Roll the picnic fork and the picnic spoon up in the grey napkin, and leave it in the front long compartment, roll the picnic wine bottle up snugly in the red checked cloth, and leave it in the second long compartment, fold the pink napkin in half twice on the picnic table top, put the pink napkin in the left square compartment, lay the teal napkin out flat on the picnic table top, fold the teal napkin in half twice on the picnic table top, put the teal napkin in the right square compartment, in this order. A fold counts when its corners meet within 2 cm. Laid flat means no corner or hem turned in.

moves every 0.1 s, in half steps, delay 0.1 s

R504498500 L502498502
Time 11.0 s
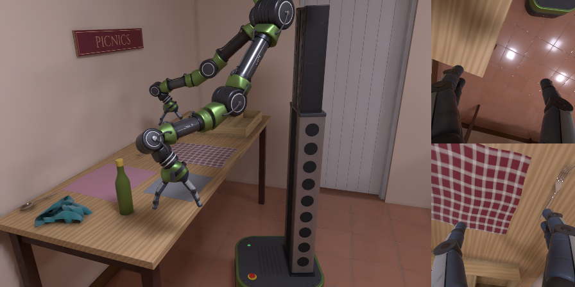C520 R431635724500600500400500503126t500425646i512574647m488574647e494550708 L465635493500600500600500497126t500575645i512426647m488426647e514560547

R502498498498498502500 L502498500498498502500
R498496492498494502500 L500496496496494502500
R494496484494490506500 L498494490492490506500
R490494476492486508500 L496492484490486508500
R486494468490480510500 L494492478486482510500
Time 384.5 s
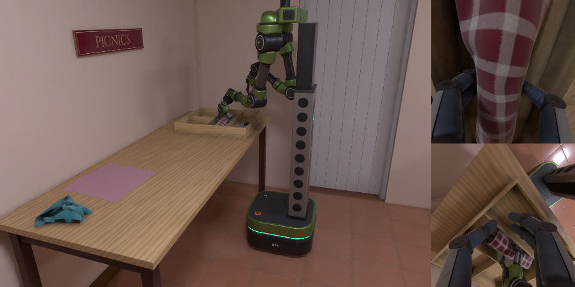C520 R567626886500600500553500415019t500481646i512517647m488518647e637610823 L512670848499600501406499535048t500530645i512465646m488464647e565609763

Lt500520501i500487500m500488500
hold
Lt500505500i500497500m500496500
hold
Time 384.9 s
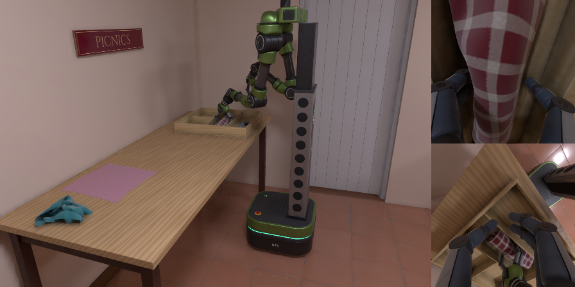C520 R567626886500600500553500415019t500481646i512517647m488518647e637610823 L511670848499600501406499535078t500548646i512453646m488453647e565609763

Lt500499500
hold
hold
L502498498
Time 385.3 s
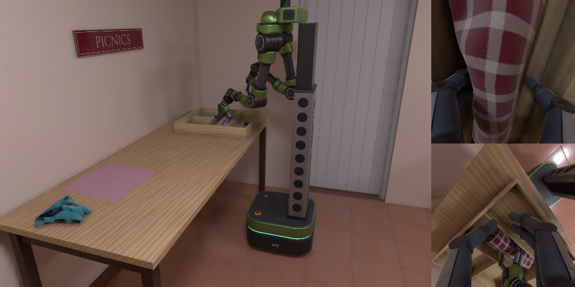C520 R567626886500600500553500415019t500481646i512517647m488518647e637610823 L512670848499600501406499535077t500548646i512453646m488453647e565609763

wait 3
L502494498
L500486496
L500474496
L500464496
L502458498
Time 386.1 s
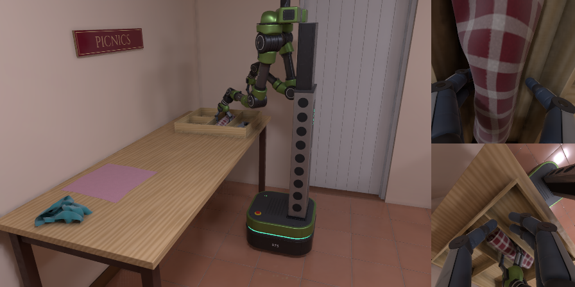C520 R567626886500600500553500415019t500481646i512517647m488518647e637610823 L511667848499600501406499535077t500548646i512453646m488453647e565609763

L502456498498500500500m500501500
L502454500
L500452500
L500452498
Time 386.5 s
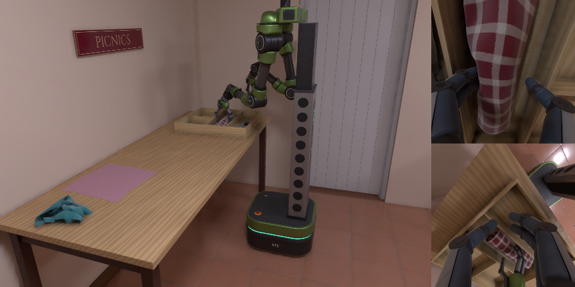C520 R567626886500600500553500415019t500481646i512517647m488518647e637610823 L512660848499600500406499535077t500548646i512453646m488454647e565609764

L498452496
L498452496
L500452496
L500452496
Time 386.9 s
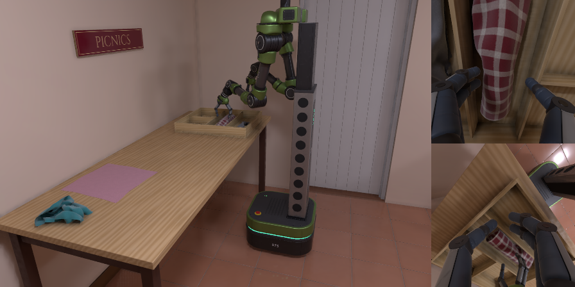C520 R567626886500600500553500415019t500481646i512517647m488518647e637610823 L511653848499600500406499535077t500548646i512453646m488454647e564608764

L500454496
L500452494
L502454494
L502460494
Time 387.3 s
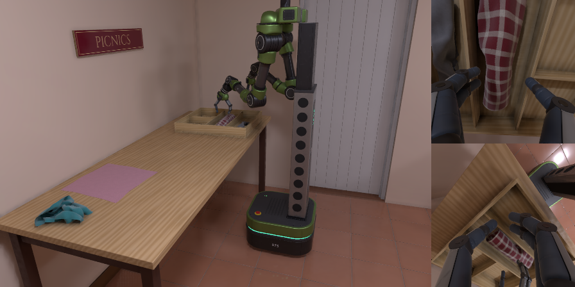C520 R567626886500600500553500415019t500481646i512517647m488518647e637610823 L511645847499600500406499535077t500548646i512453646m488454647e564608765

L502470496
hold
L500492498
hold
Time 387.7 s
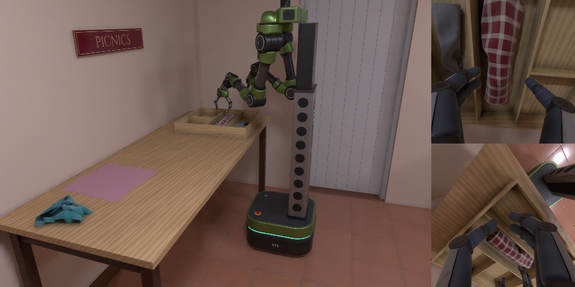C520 R567626886500600500553500415019t500481646i512517647m488518647e637610823 L511640847499600500406499535077t500548646i512453646m488454647e563608766

hold
hold
B500501500
B500504500
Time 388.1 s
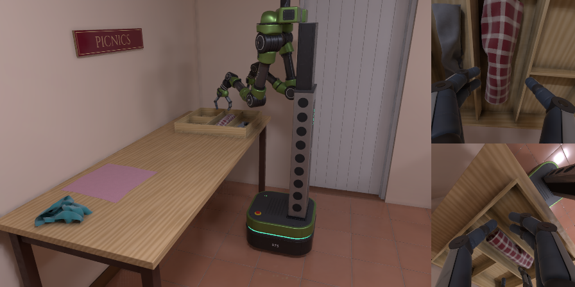C520 R567626886500600500553500415019t500481646i512517647m488518647e637610823 L511640847500600500406500535077t500548646i512453646m488454647e563608766

B501509500
B501515499
B501520499
B502524499
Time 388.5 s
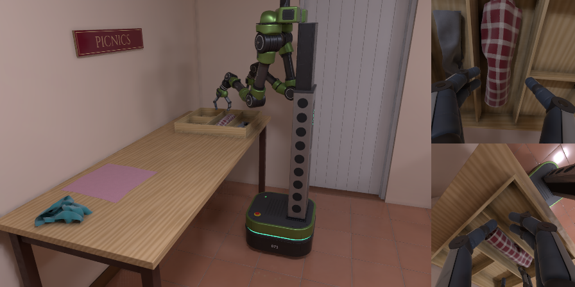C520 R565626881500600500553500415019t500481646i512517647m488518647e634610818 L509640842499600500406500535077t500548646i512453646m488454647e561608760

B503528499
B503533499
B503537499
L502498496 B503541498
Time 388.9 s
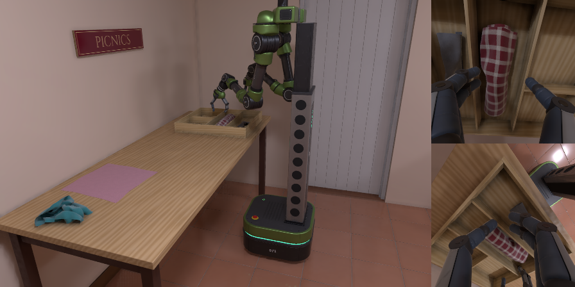C520 R559626868500600500553500415019t500481646i512517647m488518647e628610805 L503640829499600500407500536077t500548646i512453646m488454647e555608748

B503545498
B503549498
B504553498
B505556498
